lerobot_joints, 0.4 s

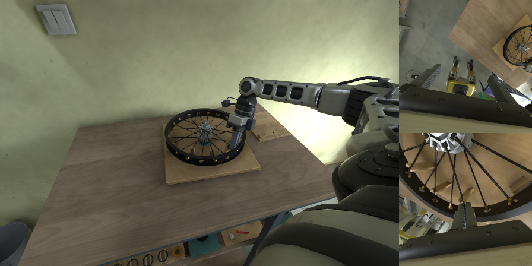R joints 52 77 -64 82 105 -84 -11, 382 -436 79, -10 35 -93, 18 -91 -37, 4. L joints 135 12 -91 64 -52 115 -120, 400 48 510, 0 0 -100, 0 -100 0, 110. Torso joints 484. Base. Head -39 39. Camera 106 -54 508, 60 -49 -63, -63 -77 0
{"right_j1.pos": 52.1, "right_j2.pos": 77.2, "right_j3.pos": -63.5, "right_j4.pos": 82.4, "right_j5.pos": 104.6, "right_j6.pos": -83.7, "right_j7.pos": -10.9, "right_grip.pos": 4, "left_j1.pos": 134.8, "left_j2.pos": 11.6, "left_j3.pos": -91.1, "left_j4.pos": 63.6, "left_j5.pos": -51.8, "left_j6.pos": 114.9, "left_j7.pos": -119.6, "left_grip.pos": 100, "t1.pos": 483.8, "forward.pos": 0.0, "left.pos": 0.0, "turn_left.pos": 0.0, "pan.pos": -39.3, "tilt.pos": 39.0}

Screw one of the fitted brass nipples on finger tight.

{"right_j1.pos": 51.4, "right_j2.pos": 77.1, "right_j3.pos": -63.1, "right_j4.pos": 81.8, "right_j5.pos": 105.3, "right_j6.pos": -83.8, "right_j7.pos": -12.0, "right_grip.pos": 18, "left_j1.pos": 134.8, "left_j2.pos": 11.7, "left_j3.pos": -91.0, "left_j4.pos": 63.7, "left_j5.pos": -51.8, "left_j6.pos": 114.9, "left_j7.pos": -119.6, "left_grip.pos": 100, "t1.pos": 483.8, "forward.pos": 0.0, "left.pos": 0.0, "turn_left.pos": 0.0, "pan.pos": -39.2, "tilt.pos": 39.0}
